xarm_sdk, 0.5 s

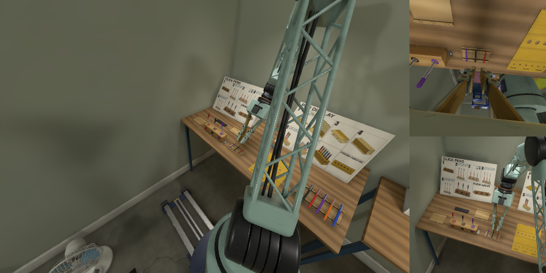R 381 -414 102, 1 57 -82, -100 4 1, 16. Camera 45 157 684, 58 -47 -67, -63 -78 0
arm.set_servo_cartesian([381.0, -413.7, 101.8, 179.0, 34.6, -93.1])
arm.set_gripper_position(77)

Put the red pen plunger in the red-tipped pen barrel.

arm.set_servo_cartesian([360.4, -421.4, 71.6, 179.7, 51.0, -90.3])
arm.set_gripper_position(75)
